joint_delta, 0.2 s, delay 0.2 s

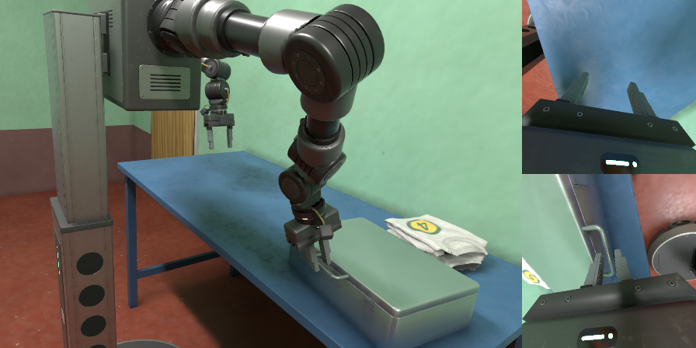R joints 60 87 -119 125 -14 -39 15, 290 -477 116, 34 -3 -94, -93 9 -34, 21. L joints 90 50 -117 116 -55 -6 64, 435 285 192, 1 -21 -98, 100 4 0, 70. Torso joints 879. Base. Camera -268 -1038 541, 54 79 -29, 84 -54 8

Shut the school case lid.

R526543534547422499529504 L501500500501499501501500 B500500500
